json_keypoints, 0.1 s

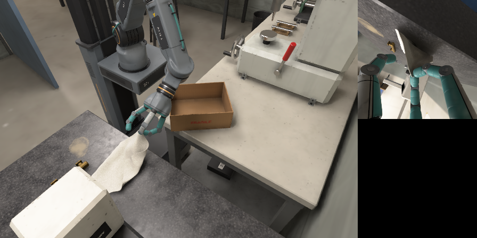R 470 -363 188, -3 -81 -59, 100 -5 1, 32, tips 0 -58 147, 6 -3 130, -7 -3 131. Camera 866 -655 771, -43 53 -73, 80 60 -3
{"arm": {"points": [473.6, -266.5, 258.7, 443.9, -361.9, 187.4, 495.9, -364.3, 187.9], "thumb": [0.0, -58.1, 146.7], "index": [5.9, -3.3, 130.0], "middle": [-6.7, -2.7, 130.9]}}

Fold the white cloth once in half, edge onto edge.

{"arm": {"points": [469.9, -282.7, 286.3, 442.0, -371.9, 206.6, 494.1, -373.9, 207.6], "thumb": [0.0, -57.8, 146.7], "index": [-7.0, -4.4, 121.9], "middle": [6.1, -4.0, 123.0]}}
